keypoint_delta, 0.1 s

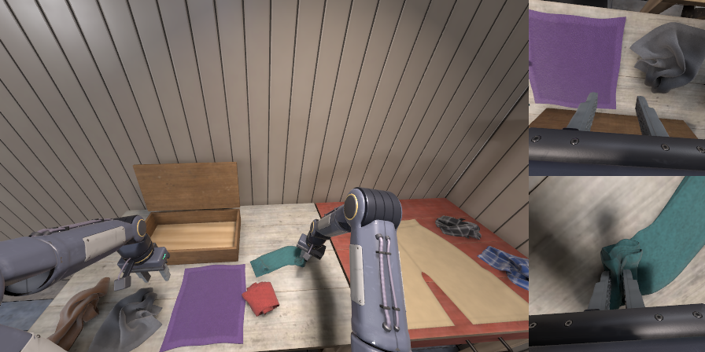R 187 772 470, -15 98 9, -86 -18 48, 16. L -338 575 282, 1 100 0, -100 1 -7, 51. Base. Camera 796, 0 56 83, 100 0 0

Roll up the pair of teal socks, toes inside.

R496501503493498502507501494 L500500500 B500500500
